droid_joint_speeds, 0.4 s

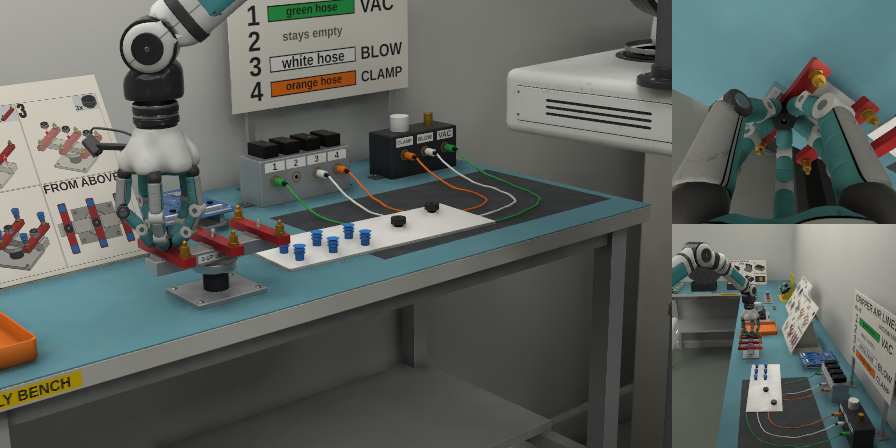R joints -50 60 67 0 53 165, 490 519 979, 0 0 -100, -42 -91 0, 20, tips 0 -18 146, 17 -5 147, 10 14 147, -10 15 146, -17 -6 146. Torso joints 833. Camera -722 1301 1399, 71 -64 -28, -67 -74 -3

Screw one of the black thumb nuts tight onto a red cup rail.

[0.00, 0.01, -0.02, 0.00, 0.02, -0.76, 0.85, 0.000, -0.009, 0.003, 0.013, -0.004, 0.004, 0.010, 0.010, 0.004, -0.008, 0.012, 0.003, -0.015, -0.004, 0.004, 0.000]
